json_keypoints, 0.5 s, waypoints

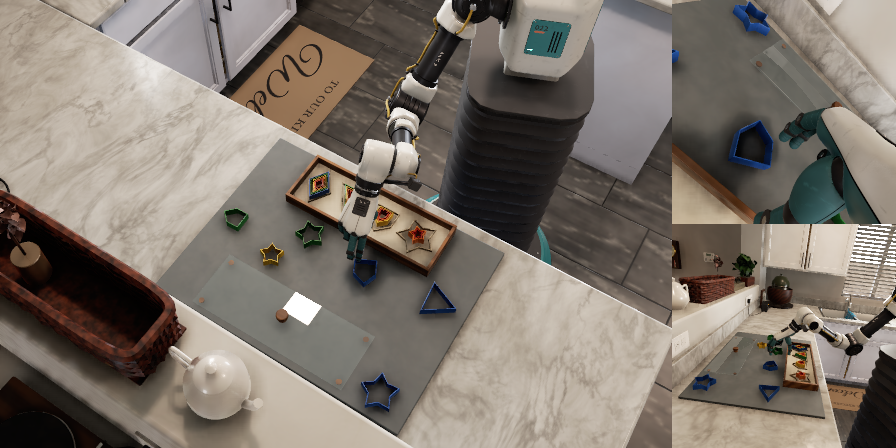R 509 -354 87, 0 0 -100, 98 -20 0, 78, tips 15 0 125, 24 93 126, 7 93 126, -10 40 66, -21 39 59. Base. Camera 1430 -257 1642, -52 -9 -85, -18 98 1
{"arm": {"points": [508.8, -353.7, 207.5, 460.6, -344.2, 87.5, 556.7, -363.7, 87.4], "thumb": [14.8, 0.0, 124.6], "index": [23.7, 93.0, 125.7], "middle": [6.6, 93.1, 125.8], "ring": [-10.1, 40.0, 66.1], "little": [-21.5, 38.7, 59.2]}, "base": [0.0, 0.0, 0.000]}

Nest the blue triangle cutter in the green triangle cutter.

{"arm": {"points": [541.2, -287.0, 203.0, 494.5, -300.9, 82.9, 588.8, -272.9, 83.2], "thumb": [14.9, -0.2, 124.6], "index": [23.7, 93.9, 125.8], "middle": [6.1, 93.7, 125.7], "ring": [-10.2, 40.6, 65.6], "little": [-21.0, 39.0, 59.1]}, "base": [0.1, 0.0, 0.000]}
